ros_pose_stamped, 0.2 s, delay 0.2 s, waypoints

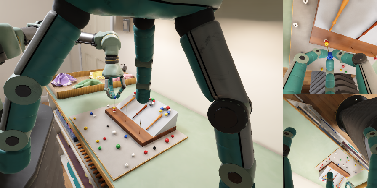R 330 -170 360, 0 0 -100, -57 82 0, 142, tips 0 -82 147, 71 41 147, -71 41 147. L 404 421 119, 4 -17 -99, 94 -31 9, 11, tips 0 14 146, 12 -6 146, -12 -7 146. Base. Camera 299 -282 448, 29 87 -41, 95 -29 7
right_pose: {position: {x: 0.3296, y: -0.1700, z: 0.3605}, orientation: {x: 0.301, y: -0.954, z: -0.001, w: 0.001}}
right_gripper: {position: 0.1421}
right_thumb: {thumb_x: 0.0000, thumb_y: -0.0818, thumb_z: 0.1467}
right_index: {index_x: 0.0707, index_y: 0.0407, index_z: 0.1467}
right_middle: {middle_x: -0.0708, middle_y: 0.0407, middle_z: 0.1467}
left_pose: {position: {x: 0.4040, y: 0.4208, z: 0.1188}, orientation: {x: 0.810, y: 0.580, z: -0.033, w: 0.080}}
left_gripper: {position: 0.0113}
left_thumb: {thumb_x: 0.0000, thumb_y: 0.0138, thumb_z: 0.1463}
left_index: {index_x: 0.0118, index_y: -0.0063, index_z: 0.1456}
left_middle: {middle_x: -0.0120, middle_y: -0.0066, middle_z: 0.1459}
base: {forward: 0.0000, left: 0.0000, turn_left: 0.000}

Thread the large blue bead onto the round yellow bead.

right_pose: {position: {x: 0.3296, y: -0.1706, z: 0.3604}, orientation: {x: 0.296, y: -0.955, z: -0.002, w: 0.000}}
left_pose: {position: {x: 0.4045, y: 0.4211, z: 0.0909}, orientation: {x: 0.808, y: 0.582, z: -0.032, w: 0.080}}
left_gripper: {position: 0.0000}
left_thumb: {thumb_x: 0.0000, thumb_y: 0.0109, thumb_z: 0.1450}
left_index: {index_x: 0.0077, index_y: -0.0039, index_z: 0.1435}
left_middle: {middle_x: -0.0087, middle_y: -0.0037, middle_z: 0.1438}
base: {forward: 0.0002, left: 0.0000, turn_left: 0.000}
